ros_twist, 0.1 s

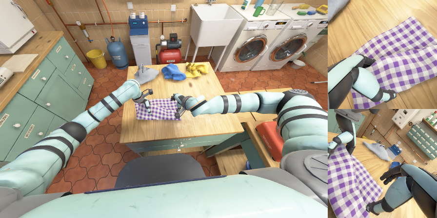R 433 -108 917, 15 13 -98, 95 24 18, 57, tips 13 5 105, 18 75 106, 4 73 105. L 439 34 856, -58 -34 -74, -78 0 62, 42, tips 12 -12 105, 18 -68 105, 3 -66 106. Base. Head -6 54. Camera 97 -8 1425, 53 -6 -85, -10 -100 1

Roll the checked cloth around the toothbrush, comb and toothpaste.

right_twist: {linear: {x: 0.000, y: 0.000, z: 0.000}, angular: {x: 0.00, y: 0.00, z: 0.00}}
right_gripper: {position: 0.055}
right_thumb: {thumb_x: 0.000, thumb_y: -0.010, thumb_z: 0.000}
right_index: {index_x: 0.000, index_y: -0.011, index_z: 0.000}
right_middle: {middle_x: 0.000, middle_y: 0.000, middle_z: 0.000}
left_twist: {linear: {x: 0.027, y: -0.005, z: 0.009}, angular: {x: 0.00, y: -0.46, z: -0.01}}
left_gripper: {position: 0.051}
left_thumb: {thumb_x: 0.000, thumb_y: 0.012, thumb_z: 0.000}
left_index: {index_x: 0.006, index_y: -0.021, index_z: 0.002}
left_middle: {middle_x: 0.000, middle_y: -0.013, middle_z: 0.000}
cmd_vel: {linear: {x: 0.000, y: 0.000}, angular: {z: 0.00}}
head: {pan: 0.00, tilt: 0.00}
